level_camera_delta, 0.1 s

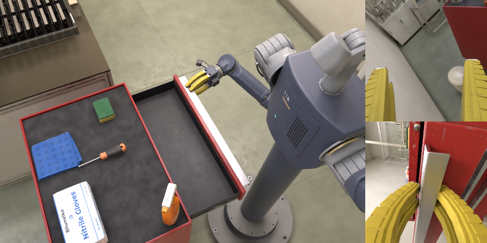R 40 1178 896, -80 9 -59, 7 100 6, 20. L 421 890 -56, -92 39 -10, 9 43 90, 110. Camera 2095, 1 85 53, 100 -1 0

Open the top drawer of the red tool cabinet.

R501502501500500497480 L500500500
